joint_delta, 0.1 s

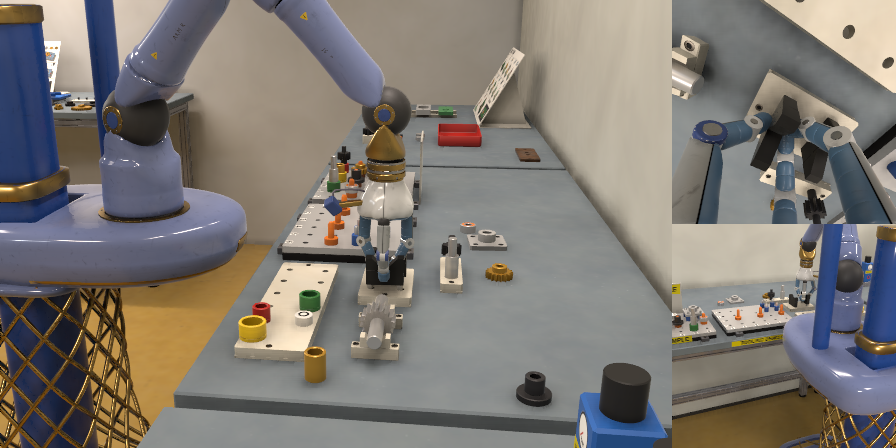R joints 26 35 16 107 -14 40 -92, 501 -102 32, 0 0 -100, 0 100 0, 8, tips 0 -22 146, 6 5 144, -4 5 145. Torso joints 530. Base. Camera 578 -1182 446, -14 94 -30, 99 14 -1

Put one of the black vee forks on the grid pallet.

R502495502496503509497499t500518491i482488487m520486484 B500500500
